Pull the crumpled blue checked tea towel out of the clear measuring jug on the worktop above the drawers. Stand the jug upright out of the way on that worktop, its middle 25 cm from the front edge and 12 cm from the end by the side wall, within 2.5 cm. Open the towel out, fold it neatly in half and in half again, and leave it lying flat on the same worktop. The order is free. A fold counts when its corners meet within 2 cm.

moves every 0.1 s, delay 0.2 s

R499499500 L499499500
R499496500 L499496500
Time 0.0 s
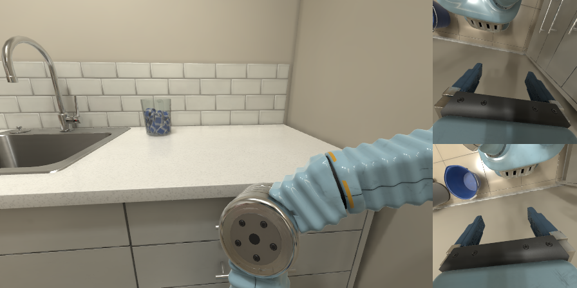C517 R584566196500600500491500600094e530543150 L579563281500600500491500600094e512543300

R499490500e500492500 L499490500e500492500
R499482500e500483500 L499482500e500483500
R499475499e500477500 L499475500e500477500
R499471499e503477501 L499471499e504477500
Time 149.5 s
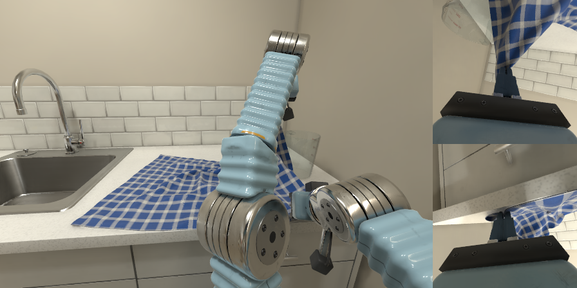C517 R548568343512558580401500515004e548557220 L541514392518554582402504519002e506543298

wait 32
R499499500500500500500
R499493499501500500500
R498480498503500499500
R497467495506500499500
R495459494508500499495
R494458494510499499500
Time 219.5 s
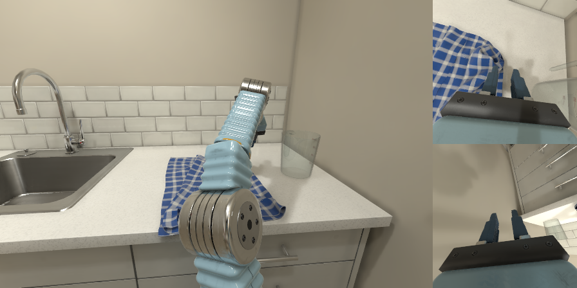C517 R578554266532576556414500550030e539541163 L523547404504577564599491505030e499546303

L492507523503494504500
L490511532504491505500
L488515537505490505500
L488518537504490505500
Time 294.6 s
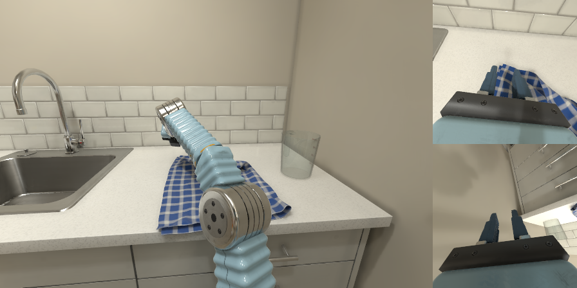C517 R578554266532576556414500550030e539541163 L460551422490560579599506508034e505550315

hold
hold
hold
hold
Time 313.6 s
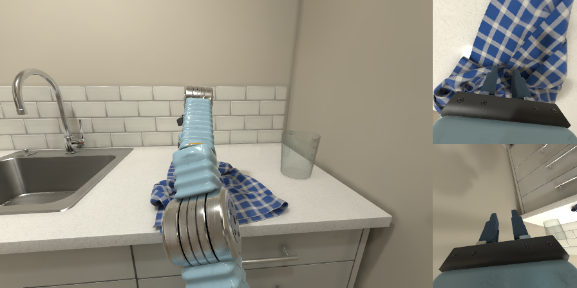C517 R578554266532576556413500550030e539541163 L480565383490598519589501546032e492547303

L499504500
hold
hold
hold
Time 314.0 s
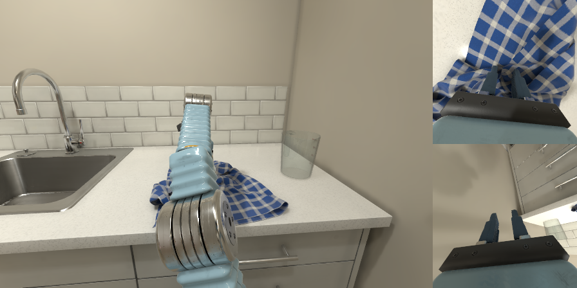C517 R578554266532576556414500550030e539541163 L479568383491598518589500546032e491547302

L500499499
hold
L500500499
hold
L499500499
hold
L499499500500500500490
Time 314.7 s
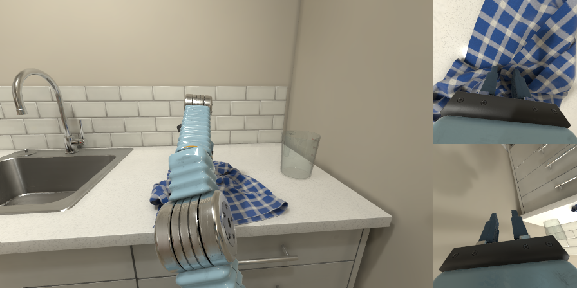C517 R578554266532576556414500550030e539541163 L479569383491598518589500546032e490547302

L500499500500500500490
L500500500500500500490
L500500499500500500490
L499500499500500500490
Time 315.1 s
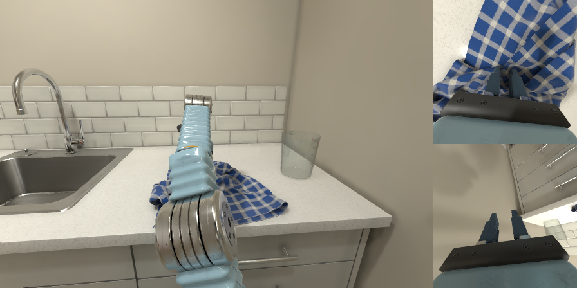C517 R578554266532576556414500550030e539541163 L479569384491598518589500546019e490547302

L500499499500500500494
L500499499
L500499499501500500495
L499500499
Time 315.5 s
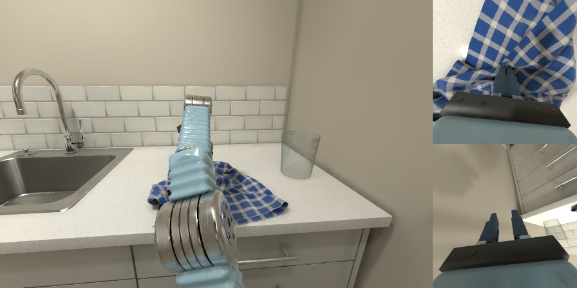C517 R578554266532576556414500550030e539541163 L479569384490598518589500546004e490547302

hold
hold
hold
L500500499
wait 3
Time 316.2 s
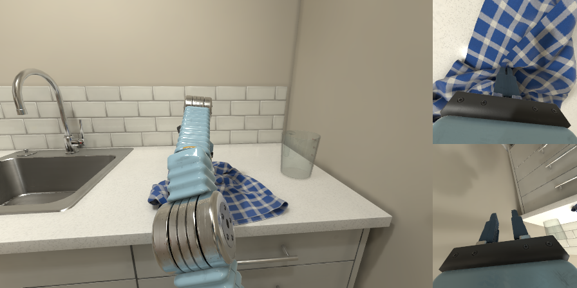C517 R578554266532576556414500550030e539541163 L479570384490598519589500546002e490547301

L499500500
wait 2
L501496498
L502491495501500499500
L504483492503499498500
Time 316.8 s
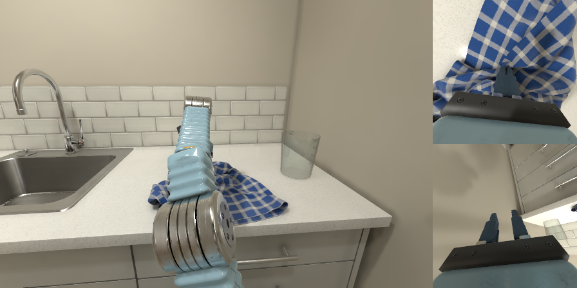C517 R578554266532576556414500550030e539541163 L479570384490598519589500546002e490547301

L505476489505497498500
L508470487506495498500
L510468487508492498500
L510467488509490498500
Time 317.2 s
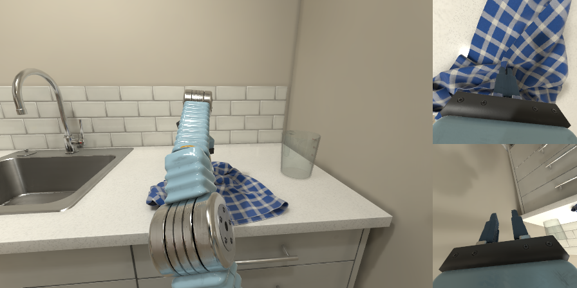C517 R578554266533576556414500550030e539541163 L481563381492597523588496548002e489546298

L509467488509489498500
L508473490508491498500
L506482493506494499500
L503491497503497499500
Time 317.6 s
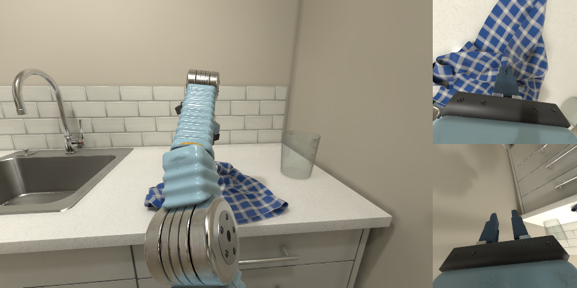C517 R578554266533576556414500550030e539541163 L485550376490594534580487559002e491545294

hold
hold
hold
hold
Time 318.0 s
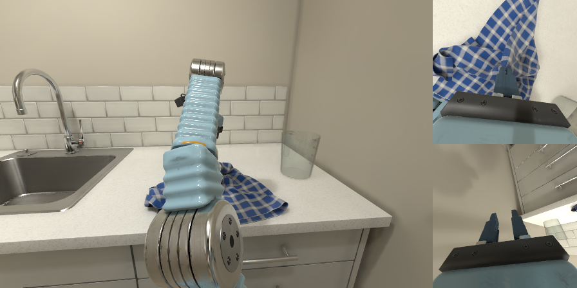C517 R578554266532576556414500550030e539541163 L486547375490592537578484561002e491545293

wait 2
L502496497501498499500
L506493494502495498500
L513488491504491496500
L518485488505487493500
L522483486506486491500
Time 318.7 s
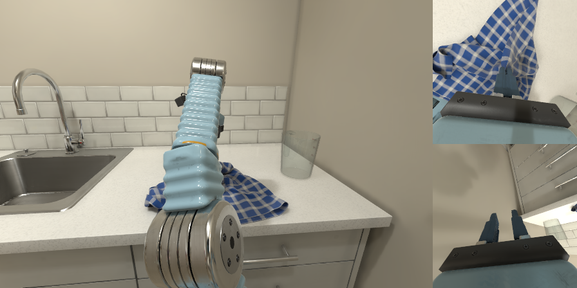C517 R578554266532576556414500550030e539541163 L488546374490592538574482564002e491544291

L523482485507485490500
L524483484506485490500
L524486484505484489500
L525492485503484489500
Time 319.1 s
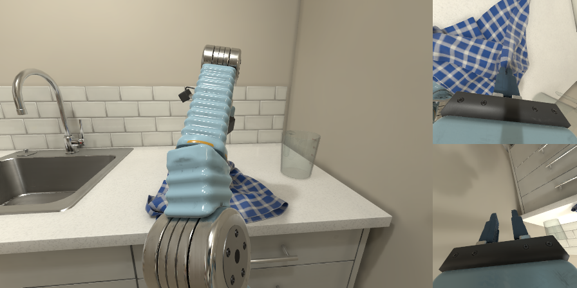C517 R578554266533576556414500550030e539541163 L497539369492589544557468575002e493543286

L524498486502485488500
L524501487500485488500
L524503486499485487500
L525504486498485487500
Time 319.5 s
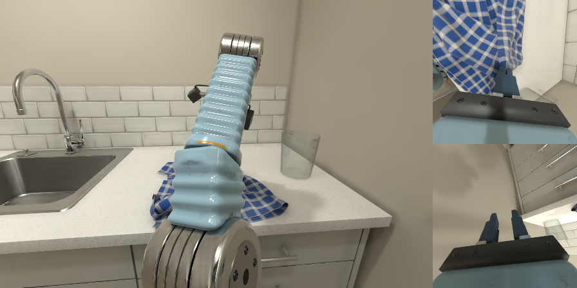C517 R578554266532576556414500550030e539541163 L507537363496588547534457584002e494542282

L525505486498485488500
L526506486497485488500
L526508486496485488500
L525511486494485489500
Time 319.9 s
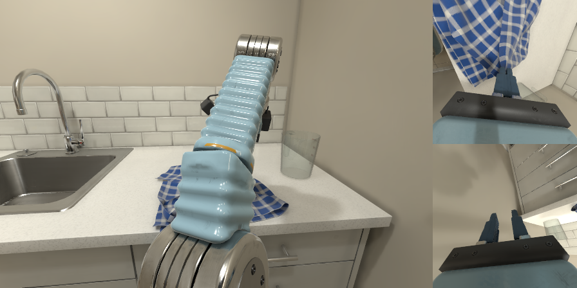C517 R578554266532576556414500550030e539541163 L517540358501590544507456589002e495542278

L525515486493485490500
L525518485492485490500e507499492
L525520485491485491500e508499492
L524521485490485492500e508498494
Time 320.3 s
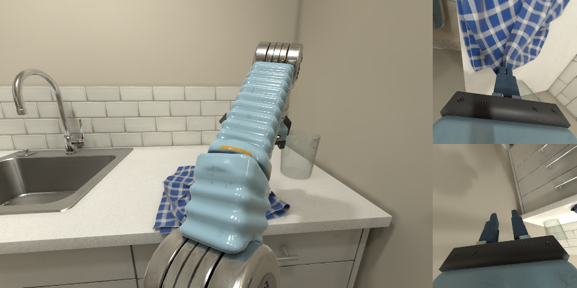C517 R578554266532576556414500550030e539541163 L528545353505592538482464591002e497541275

L523522487490486494500
L519523488490488496500
L515523490490490497500
L510518493492492498500
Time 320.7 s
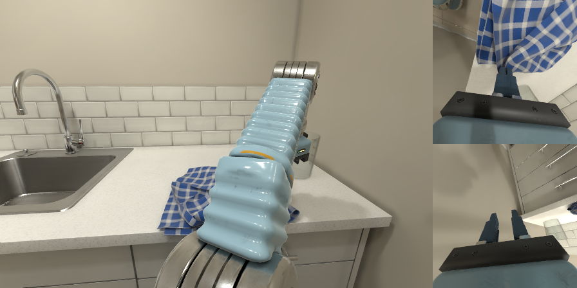C517 R578554266532576556414500550030e539541163 L537555347508596527460478589002e500541273

L506511495495495499500
L502504497
L500500498499499500500
hold
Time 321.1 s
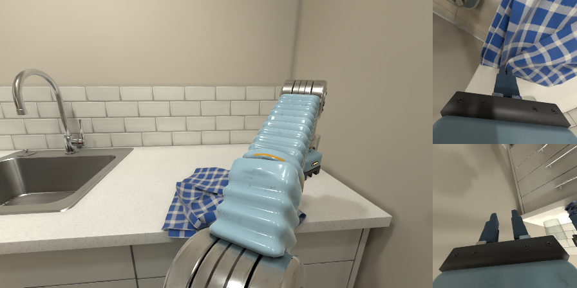C517 R578554266532576556414500550030e539541163 L541562345507598518452488587002e501540273

hold
L500501499499500500500
L501504498498499500500
L503507495497497500500
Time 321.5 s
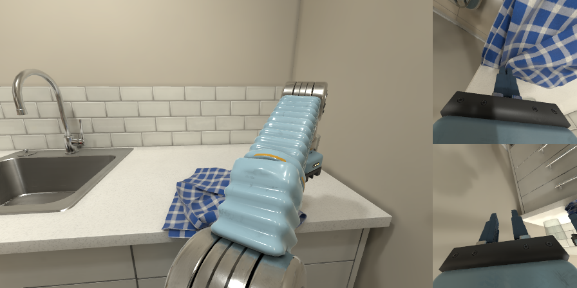C517 R578554266532576556414500550030e539541163 L541562345507598517451488586002e501540273

L505509492496496501500
L507507489496495500500
L509505487497494499500
L509502485498494498500
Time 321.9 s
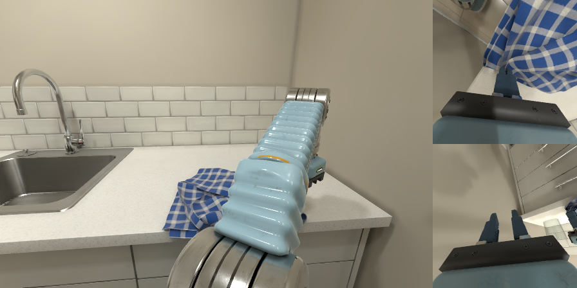C517 R578554266532576556414500550030e539541163 L544566342505599513447492584002e502540273

L508500486499495499500
L506499489500496499500
L504499493500497499500
hold
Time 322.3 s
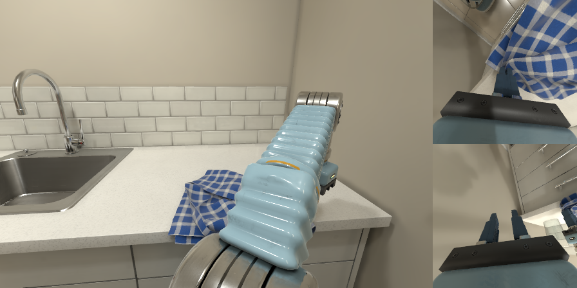C517 R578554266532576556414500550030e539541163 L547567337506599512441494580002e502540270

L500498498
hold
hold
hold
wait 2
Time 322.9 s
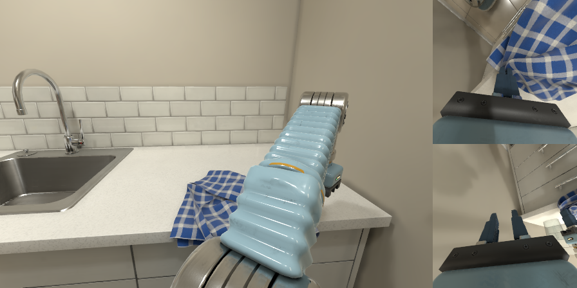C517 R578554266532576556414500550030e539541163 L548567336506599511440495580002e502540270

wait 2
L499499499
hold
R498500502501500502500
R496501506502500505500
R493504512504500509500
R490505517506499513500
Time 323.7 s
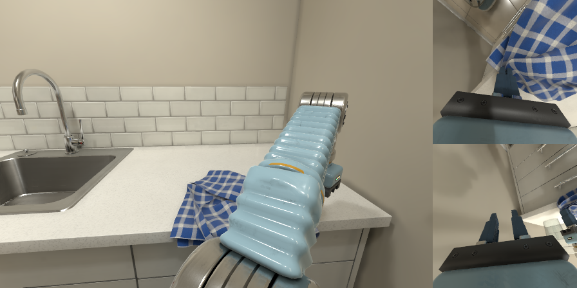C517 R577554267530577557414497550030e540541164 L547567336506599511440495580002e502540269

R489507521507499516500
R488507523508499517500
R487507523509499517500
R487507522509499517500e515504505
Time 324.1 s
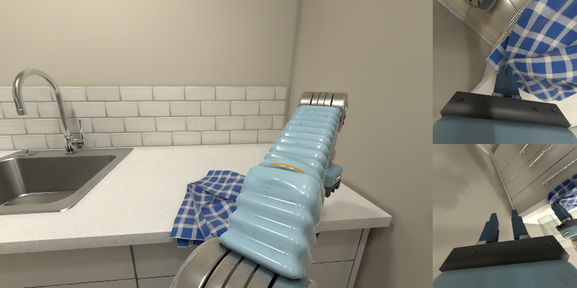C517 R573557275514576564416475548030e544542167 L547567336506599511440495580002e502540269

R487506522508499517500
R488507523508499517500
R488506523509499517500
R488506523509499517500
